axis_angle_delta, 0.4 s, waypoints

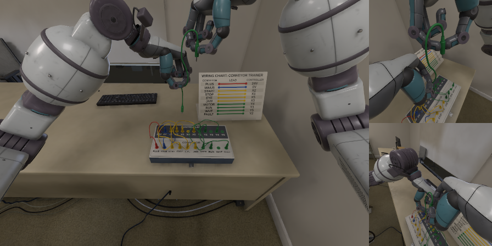R 616 -33 504, -19 29 -94, 77 64 4, 0, tips 23 43 133, 27 68 136, 9 56 78. L 637 7 389, -22 -31 -92, -81 58 0, 0, tips 24 -49 134, 28 -65 136, 9 -56 78. Base. Head 0 45. Camera 225 0 629, 71 0 -71, 0 -100 0

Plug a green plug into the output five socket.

right position: 0.0 0.0 0.0; thumb: 0.2 1.3 -0.6; index: 0.2 -1.2 -0.6; middle: 0.0 0.0 0.0
left position: 0.0 0.0 0.0; gripper: 1.2; thumb: 0.0 1.4 -0.1; index: -0.2 -1.5 0.0; middle: -0.1 0.2 1.3
base: 0.0 0.0 0.0
